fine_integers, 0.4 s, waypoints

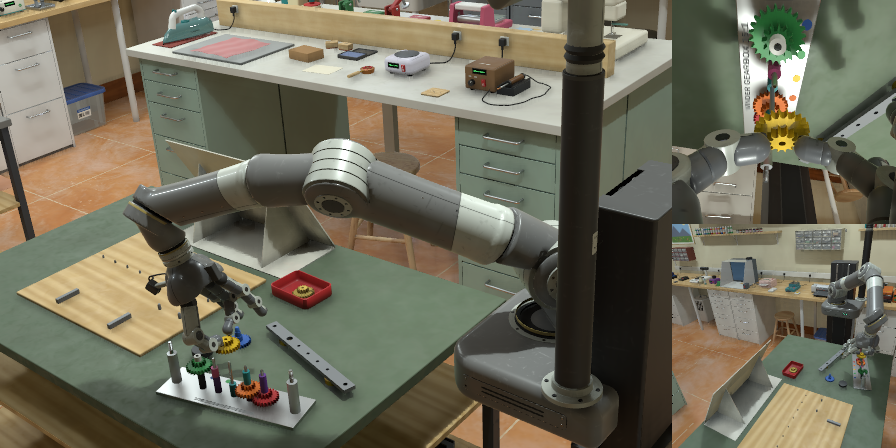R 579 295 132, -31 -17 -93, 32 -95 6, 19, tips 0 -23 158, 30 97 176, 0 19 161, -30 94 177. Base. Camera -591 1182 1042, 63 -65 -43, -74 -66 -8
57908,29467,13231,29423,4690,-5162,1884,0,-2340,15813,3034,9742,17555,0,1873,16059,-3034,9442,17655,0,0,0

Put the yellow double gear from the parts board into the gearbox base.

57114,30283,11391,29698,3813,-5359,374,0,-1623,15477,3034,9709,17571,0,674,15420,-3034,9469,17615,2,2,2
